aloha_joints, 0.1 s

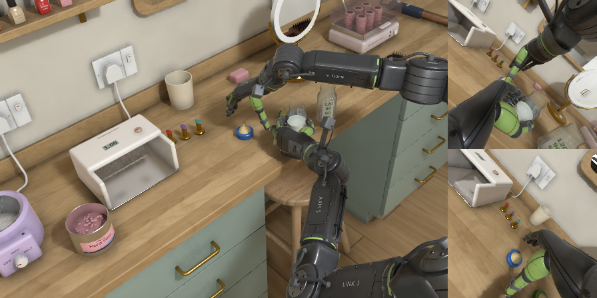R joints 84 -2 -74 36 -123 59 -155, 708 9 69, 3 0 -100, 97 25 3, 96, tips 15 -12 123, 21 106 124, 4 107 125, -13 106 122, -28 103 103. L joints 40 9 -57 87 -26 -46 146, 619 -78 59, 57 -79 -21, -81 -59 0, 43, tips 16 -16 125, 21 -74 126, 4 -74 126, -12 -73 121, -28 -67 109. Torso joints 319. Camera -47 652 820, 61 -45 -65, -64 -76 -8
[0.696, 0.165, -1.002, 1.526, -0.451, -0.798, 2.549, 0.45, 0.016, -0.016, 0.125, 0.021, -0.074, 0.126, 0.004, -0.074, 0.126, -0.012, -0.073, 0.121, -0.028, -0.067, 0.109, 1.460, -0.030, -1.290, 0.628, -2.141, 1.023, -2.699, 1.00, 0.015, -0.012, 0.123, 0.021, 0.106, 0.124, 0.004, 0.107, 0.125, -0.013, 0.106, 0.122, -0.028, 0.103, 0.103, 0.319]

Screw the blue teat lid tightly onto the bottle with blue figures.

[0.696, 0.165, -1.002, 1.526, -0.451, -0.797, 2.549, 0.30, 0.018, -0.057, 0.112, 0.020, -0.050, 0.119, 0.005, -0.061, 0.122, -0.013, -0.069, 0.121, -0.028, -0.068, 0.109, 1.460, -0.030, -1.290, 0.628, -2.141, 1.023, -2.699, 1.00, 0.016, -0.012, 0.123, 0.021, 0.106, 0.124, 0.004, 0.106, 0.125, -0.013, 0.106, 0.121, -0.028, 0.104, 0.102, 0.319]
